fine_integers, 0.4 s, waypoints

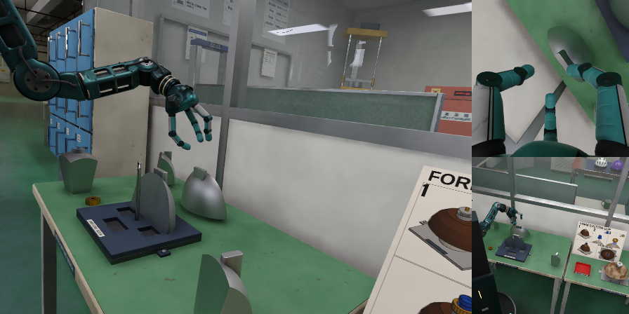R 368 -454 221, 12 -47 -88, 39 83 -39, 56, tips 0 -36 152, 32 18 152, -31 18 153. Base. Camera -447 -681 334, 97 14 -18, 16 -98 11
36782,-45399,22103,5243,28018,-6646,5602,0,-3611,15205,3160,1824,15207,-3147,1817,15255,0,0,0

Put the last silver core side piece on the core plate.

39037,-47309,15839,2339,31980,-5589,5610,0,-3644,15173,3146,1832,15212,-3150,1776,15248,-17,1,0
